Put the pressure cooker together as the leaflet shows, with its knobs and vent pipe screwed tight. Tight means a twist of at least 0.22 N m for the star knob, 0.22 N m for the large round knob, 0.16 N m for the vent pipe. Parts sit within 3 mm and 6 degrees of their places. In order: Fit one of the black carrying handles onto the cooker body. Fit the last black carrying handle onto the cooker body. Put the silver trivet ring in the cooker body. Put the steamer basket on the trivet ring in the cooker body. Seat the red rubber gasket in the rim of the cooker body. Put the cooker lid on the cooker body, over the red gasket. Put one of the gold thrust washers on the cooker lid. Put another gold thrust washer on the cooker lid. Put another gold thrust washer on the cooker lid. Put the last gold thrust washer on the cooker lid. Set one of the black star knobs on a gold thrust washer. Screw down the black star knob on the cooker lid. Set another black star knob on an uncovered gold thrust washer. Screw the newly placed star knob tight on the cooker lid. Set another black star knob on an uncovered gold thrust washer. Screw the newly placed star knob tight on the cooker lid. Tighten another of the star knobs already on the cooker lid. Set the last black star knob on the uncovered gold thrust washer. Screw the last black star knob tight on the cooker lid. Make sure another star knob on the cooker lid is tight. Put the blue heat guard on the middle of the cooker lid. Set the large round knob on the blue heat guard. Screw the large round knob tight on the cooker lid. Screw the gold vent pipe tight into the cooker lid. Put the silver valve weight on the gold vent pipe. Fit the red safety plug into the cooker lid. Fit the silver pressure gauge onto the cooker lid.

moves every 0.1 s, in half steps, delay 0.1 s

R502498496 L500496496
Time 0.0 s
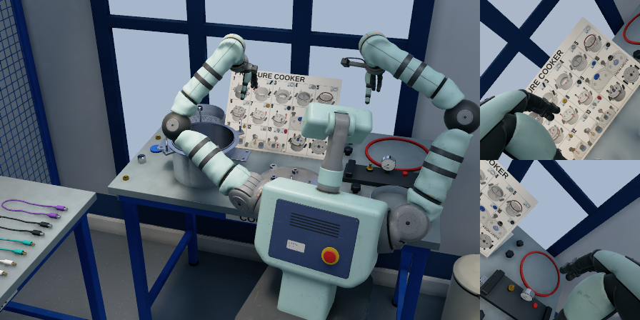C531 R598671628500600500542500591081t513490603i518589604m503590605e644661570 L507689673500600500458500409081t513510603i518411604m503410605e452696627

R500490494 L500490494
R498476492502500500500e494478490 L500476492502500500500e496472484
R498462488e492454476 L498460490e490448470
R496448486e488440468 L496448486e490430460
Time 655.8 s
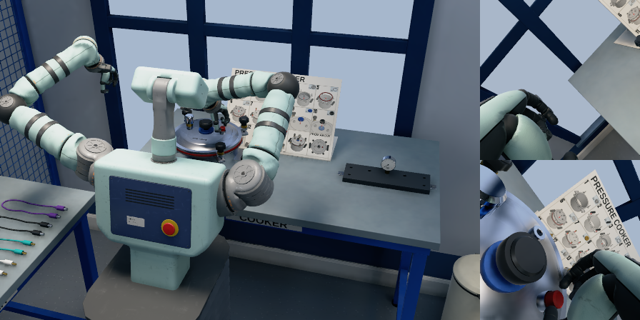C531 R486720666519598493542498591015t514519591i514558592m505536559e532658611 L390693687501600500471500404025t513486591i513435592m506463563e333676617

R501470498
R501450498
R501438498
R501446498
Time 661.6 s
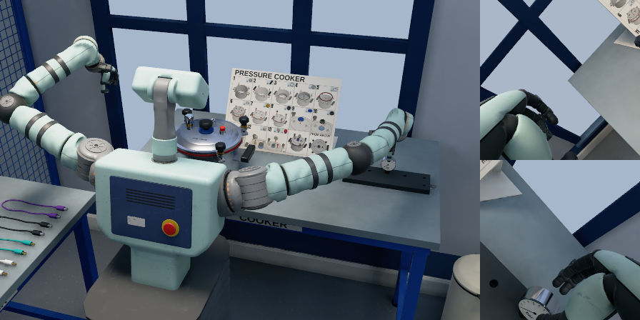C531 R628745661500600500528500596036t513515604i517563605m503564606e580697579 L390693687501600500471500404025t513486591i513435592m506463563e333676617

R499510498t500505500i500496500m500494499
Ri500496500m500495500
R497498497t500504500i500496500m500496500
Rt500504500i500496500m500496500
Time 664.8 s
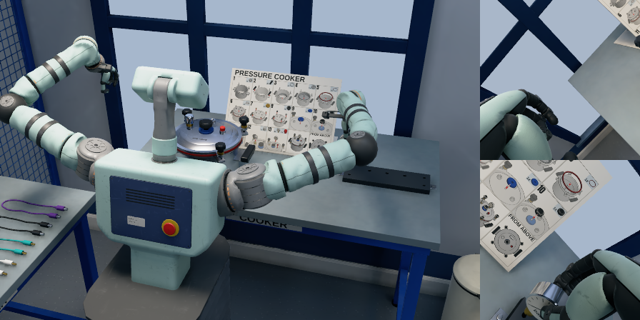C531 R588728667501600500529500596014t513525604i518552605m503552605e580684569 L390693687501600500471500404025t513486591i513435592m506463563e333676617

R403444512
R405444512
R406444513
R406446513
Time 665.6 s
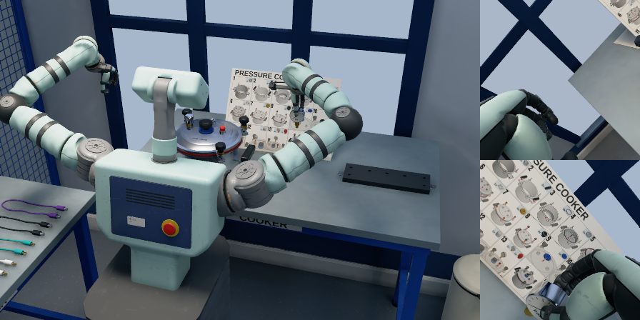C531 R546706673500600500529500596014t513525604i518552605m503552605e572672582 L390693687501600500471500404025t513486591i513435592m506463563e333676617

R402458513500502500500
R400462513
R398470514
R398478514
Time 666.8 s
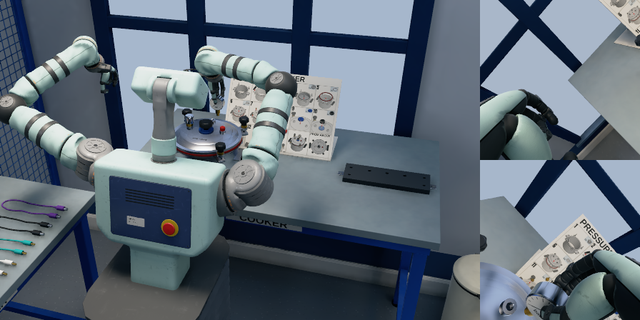C531 R478701684501600499530500595014t513525604i518552605m503552605e530658612 L389693687501600500472500404025t513486591i513435592m506463563e333676617

R481504499
hold
hold
hold
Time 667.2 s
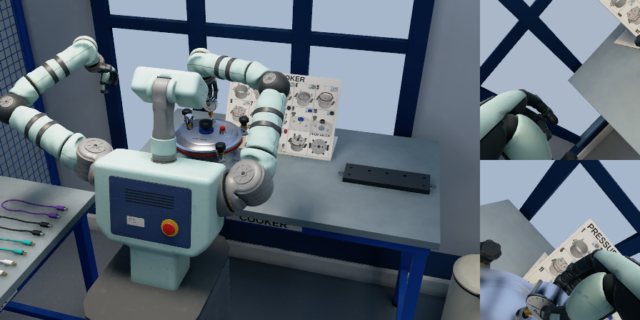C531 R474702685500600500530500595014t513525604i518552605m503552605e525659614 L390693687501600500471500404025t513486591i513435592m506463563e333676617

hold
hold
R503496497
R505496496
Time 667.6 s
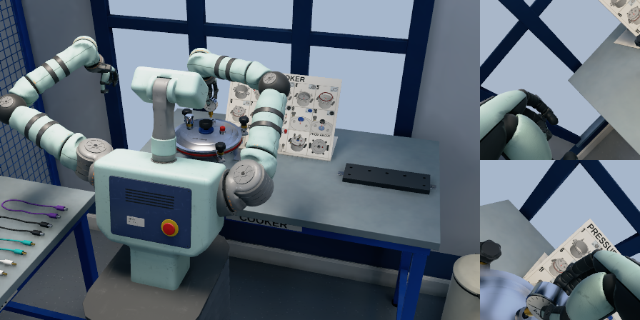C531 R474702685500600500530500595014t513525604i518552605m503552605e525659614 L389693687501600500471500404025t513486591i513435592m506463563e333676617

hold
hold
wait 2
R503502495
R503506495500498500500
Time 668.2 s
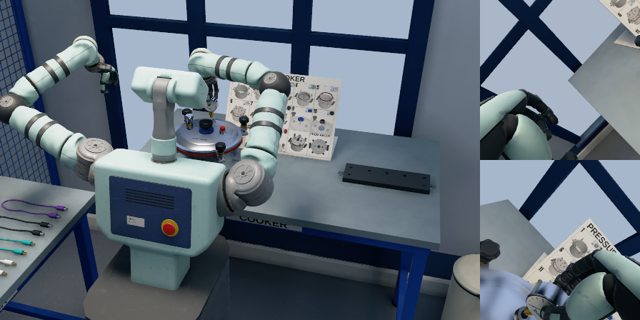C531 R475702685500600500530500595014t513525604i518552605m503552605e526659614 L390693687501600500471500404025t513486591i513435592m506463563e333676617

R503508497
R503508497
R503508497
R501506498
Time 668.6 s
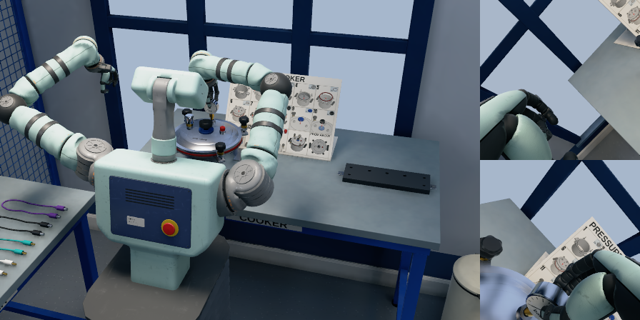C531 R475705684500600500529500596014t513525604i518552605m503552605e527660614 L390693687501600500471500404025t513486591i513435592m506463563e333676617

R501506498
R501508496
hold
hold
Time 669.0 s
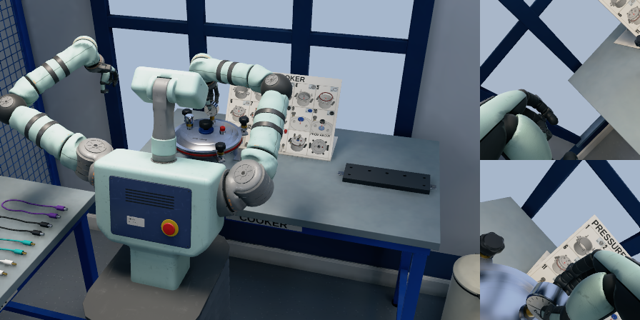C531 R475707685500600500529500596014t513525604i518552605m503552605e527661614 L390693687501600500471500404025t513486591i513435592m506463563e333676617

R501496498
hold
hold
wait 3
Rt502524490i499484493m501490496
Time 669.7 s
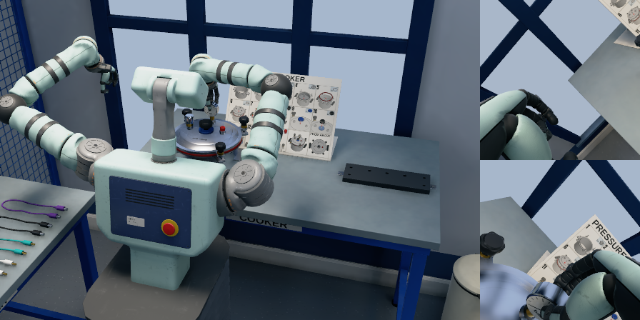C531 R475707685500600500529500596014t513525604i518552605m503552605e527661614 L390693687501600500471500404025t513486591i513435592m506463563e333676617

Rt503533484i499478490m501487494
Rt504534483
R503498495t504534483i500477489m501486494
R503502495
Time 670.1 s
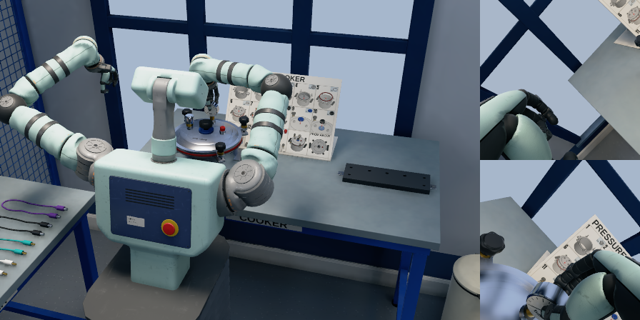C531 R475707685500600500529500596014t513525604i517552605m503552605e527661614 L390693687501600500471500404025t513486591i513435592m506463563e333676617

R501508498
R501514498
R501516496
R501516498
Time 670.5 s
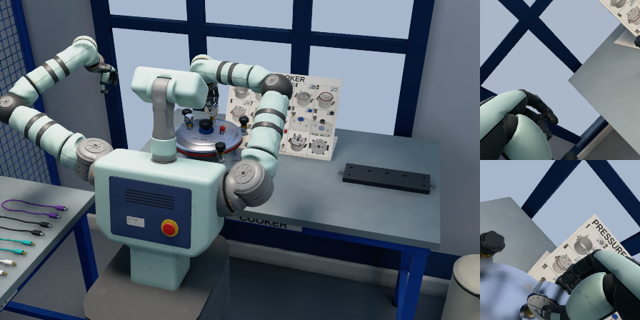C531 R475708684500600501529499596013t513526604i516552605m504552605e527661614 L390693687501600500471500404025t513486591i513435592m506463563e333676617

hold
hold
hold
R501504496
R501496496
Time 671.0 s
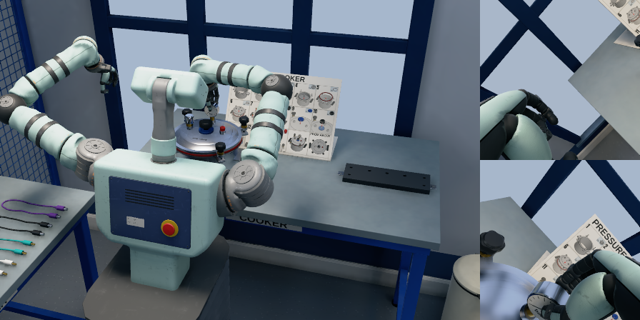C531 R475708685500600501529499596013t513526604i516552605m504552605e527662615 L390693687501600500471500404025t513486591i513435592m506463563e333676617

R501496496
hold
R500496494
hold
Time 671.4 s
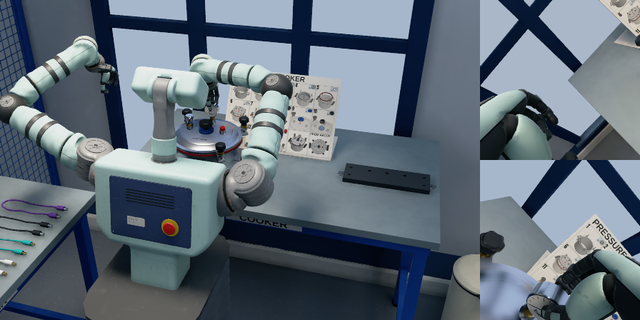C531 R475708685500600500529500596014t513526604i516552605m504552605e527661614 L390693688501600500471500404025t513486591i513435592m506463563e333676617

hold
R501494496
hold
R500492494
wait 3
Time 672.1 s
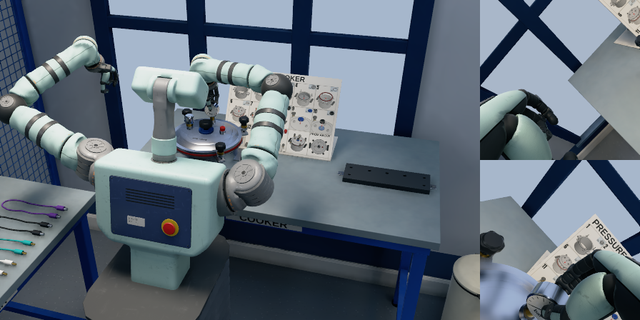C531 R475707685500600500529500596014t513526604i516552605m504552606e527661614 L390693688501600500471500404025t513486591i513435592m506463563e333676617

R501496496
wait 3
Rt502522492i501486495m500491497
R501494496t500504499i500497499m500498499
R501492496t500499500i499501500m500501500
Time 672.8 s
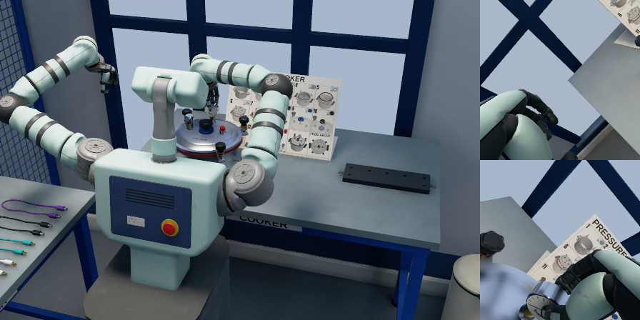C531 R475707685500600500529500596014t513526604i516552605m504552606e527661614 L390693687501600500471500404025t513486591i513435592m506463563e333676617

Rt500499500i499501500m500501500
Rt500498500i500501500m500501500
R501496496i500502499m500502499
R501496496t500494500i500507500m500507499
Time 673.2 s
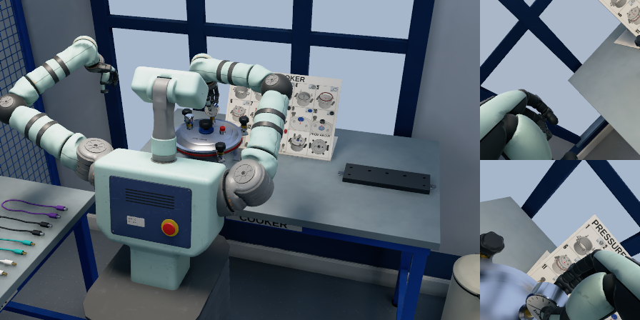C531 R475707685500600500529500596019t512523604i516555606m504555606e527661614 L390693687501600500471500404025t513486591i513435592m506463563e333676617

Ri501508500
Ri501504500m500504500
Ri501500500
hold
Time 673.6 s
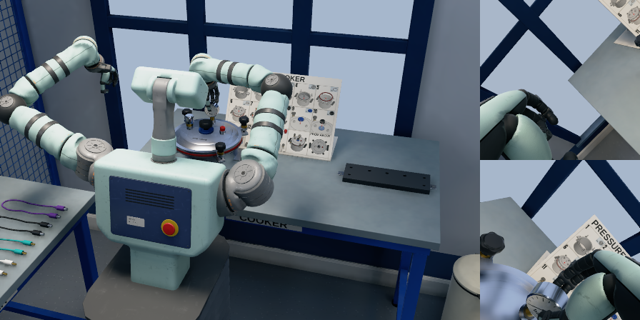C531 R475707684500600500529500596031t512518604i517561605m504561606e527661614 L390693687501600500471500404025t513486591i513435592m506463563e333676617

Ri501499500
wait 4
R501482498
R505466494t500497500i500503500m500503500
R523454485t500491500i500509500m500508500
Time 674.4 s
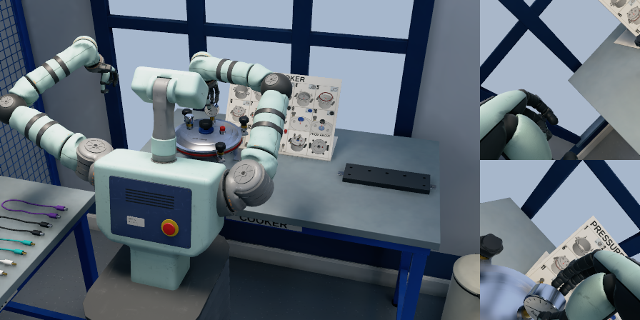C531 R475705684500600500529500596031t512518604i518561605m504561606e527660614 L390693687501600500471500404025t513486591i513435592m506463563e333676617

R544446474t500486500i500514500m500513500
R563444465t500483500i500516500m500516500
R575446457t500482500i500517500m500518500
R584452454t501485499i500514499m500515500
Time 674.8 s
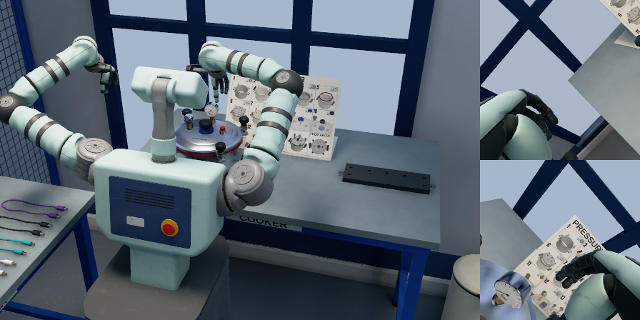C531 R485694679500600500529500596063t512501605i518578606m504577606e534656608 L390693687501600500471500404025t513486591i513435592m506463563e333676617

R586458453
R588466451i500503499m500504499
R590472450
R591480450
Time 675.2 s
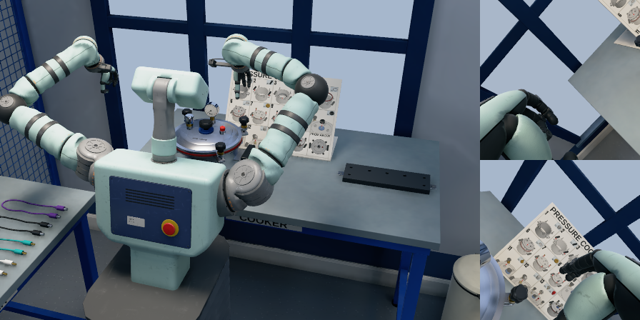C531 R504686669500600501529499596081t513490603i518589604m503589605e549654596 L390693687501600500471500404025t513486591i513435592m506463563e333676617

R593488449
R593496449
R593502449
R593506449
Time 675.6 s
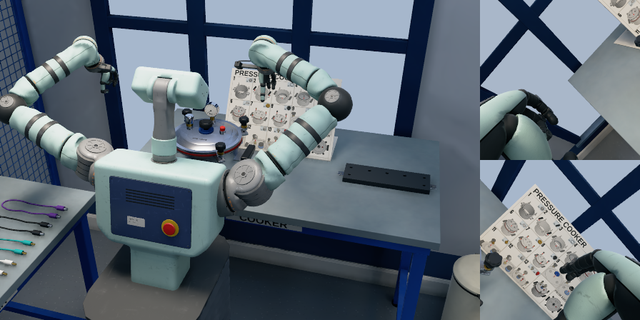C531 R522684660500600501529499596081t513490603i518589604m503589605e564657581 L390693687501600500471500404025t513486591i513435592m506463563e333676617

R591512450
R590516450
R590518450
R590516450
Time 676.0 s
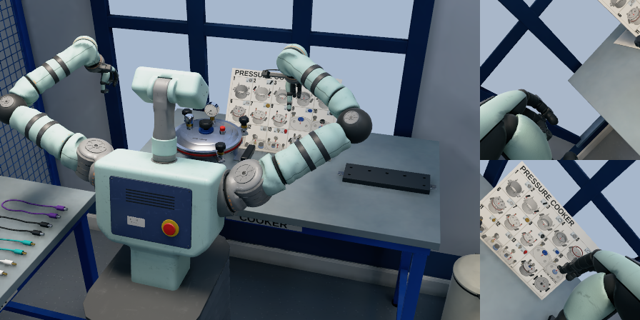C531 R545687648500600501529499596081t513490603i518589604m503589605e574665566 L390693687501600500471500404025t513486591i513435592m506463563e333676617

R589516448498498501500
R585516450
R578514454
R558510464
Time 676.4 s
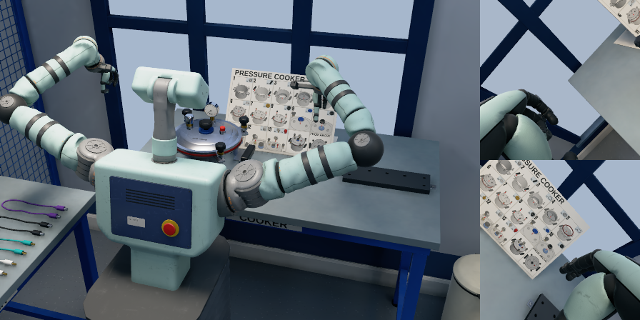C531 R564692637499600500528500596081t513490603i518589604m503589605e579672549 L390693687501600500471500404025t513486591i513435592m506463563e333676617

R537506477
R517500489
hold
hold
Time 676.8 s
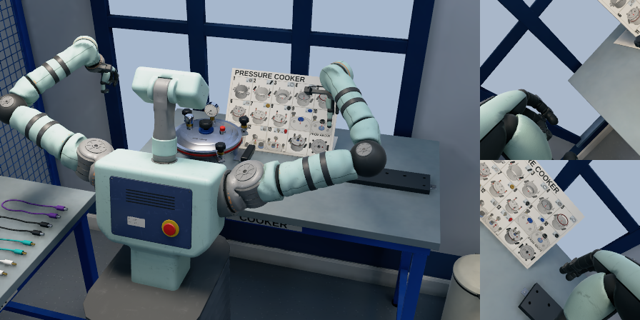C531 R571693633500600500528500596081t513490603i518589604m503589605e579675542 L390693687501600500471500404025t513486591i513435592m506463563e333676617

hold
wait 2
R498498499
hold
hold
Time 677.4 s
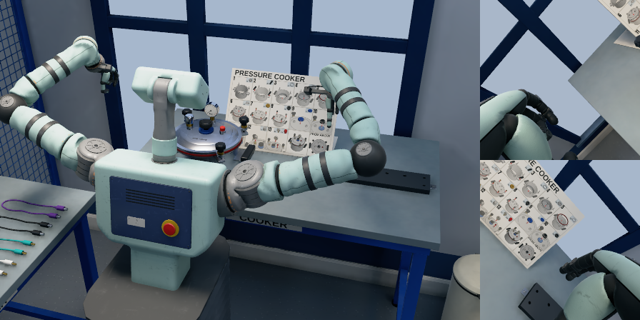C531 R571693633500600500528500596081t513490603i518589604m503589605e579675542 L390693687501600500471500404025t513486591i513435592m506463563e333676617

hold
hold
hold
hold
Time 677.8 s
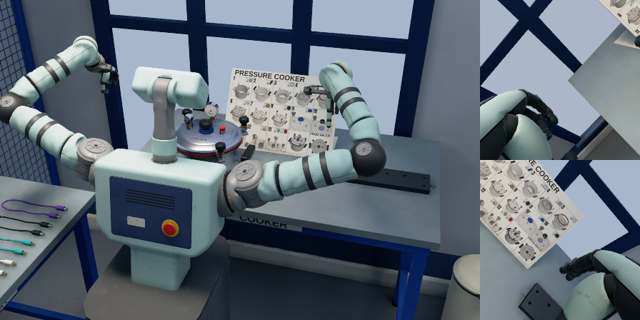C531 R571693633500600500528500596081t513490603i518589604m503589605e579675542 L390693687501600500471500404025t513486591i513435592m506463563e333676617

hold
hold
hold
hold
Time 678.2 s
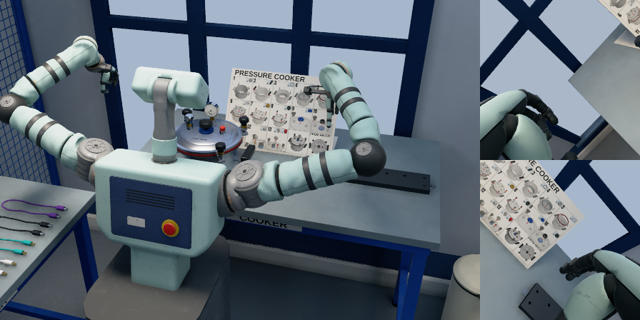C531 R571693633500600500528500596081t513490603i518589604m503589605e579675542 L390693687501600500471500404025t513486591i513435592m506463563e333676617

done
